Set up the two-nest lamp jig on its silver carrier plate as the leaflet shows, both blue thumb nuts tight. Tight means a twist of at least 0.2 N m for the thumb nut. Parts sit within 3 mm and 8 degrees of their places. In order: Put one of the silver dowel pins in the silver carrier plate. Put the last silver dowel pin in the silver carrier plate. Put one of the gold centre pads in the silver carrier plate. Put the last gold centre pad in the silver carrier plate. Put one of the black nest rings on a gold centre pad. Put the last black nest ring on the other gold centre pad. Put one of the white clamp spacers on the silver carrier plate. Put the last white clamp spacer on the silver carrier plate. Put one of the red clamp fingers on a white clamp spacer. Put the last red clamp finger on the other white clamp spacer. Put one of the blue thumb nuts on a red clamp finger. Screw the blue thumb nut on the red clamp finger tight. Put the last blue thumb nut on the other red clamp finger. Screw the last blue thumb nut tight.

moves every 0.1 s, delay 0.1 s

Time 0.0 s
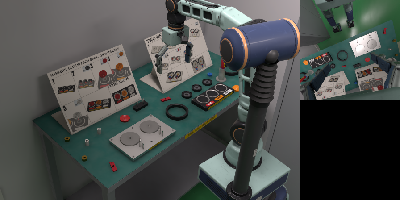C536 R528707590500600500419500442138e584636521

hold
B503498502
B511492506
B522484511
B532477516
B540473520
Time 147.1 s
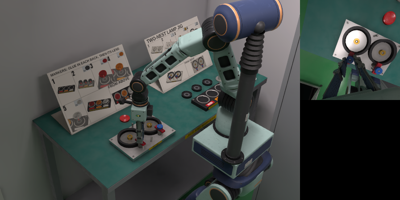C536 R492771553499600501515499599025e557643538

R501501499500499499511
hold
hold
hold
R499500501499486500500e500501496
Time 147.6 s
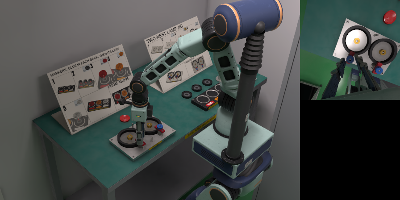C536 R492772553500600501515499599037e557643538

R499500500499463500500
R500500500500447500500
R500499501500443501500
R500499500500442501500
R500500500500442500500
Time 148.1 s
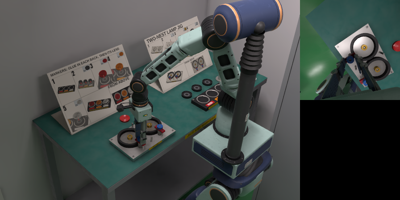C536 R492772553499600500439499579037e557642542

R500500500500441500500
R500500500500443500500
R500500500500442500500
R499500500500441500500
R500499500500442500500
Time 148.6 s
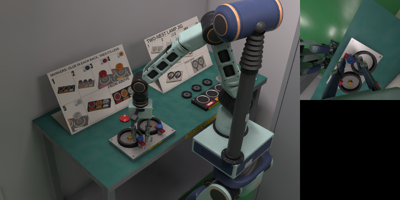C536 R492772553499600500402499480037e557641548

R500499500500443500500
R500500500500442500500
R500500500500441500500
R500500500500442500500
R500500500500442500500
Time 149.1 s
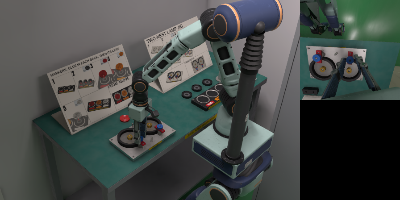C536 R492771553499600500473500404037e557641553

R500500500501442500500
R500500500501442500500
R500500500500441500500
R500500500500442500500
R500500500500443500500
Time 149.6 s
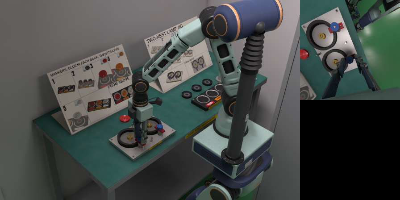C536 R492771553499600500575500433037e557641557

R500500500501442500500e498500504
R500500501501441500500
R500500500500442499500
R500500500500443499500
R500500500500442500500
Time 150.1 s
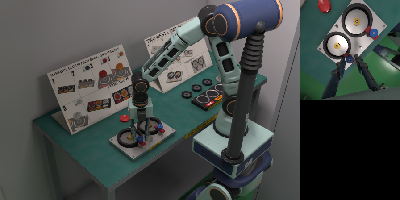C536 R492771553500600500593500536037e556641561

R500500500500441500500
R500500500500442500500
R500500500500451500500
R500500500500465500500e501500502
R500500500500475500500
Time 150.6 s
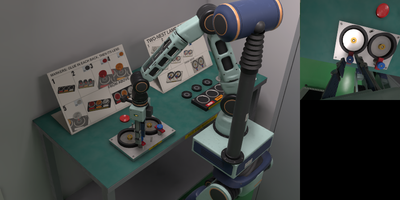C536 R492771553500600500519500598037e556641565

R499500500500478500500
R500501500500479500500e499501510
R500500500500481500478e498503521
R500500501500489500500
hold
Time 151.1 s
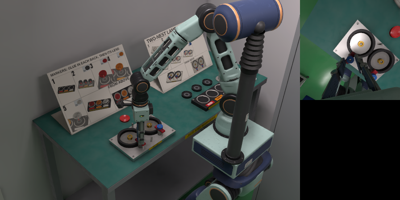C536 R492771553500600501480499598031e555642570

R500500500
hold
hold
R500500500500506500500
R500500500500527500500
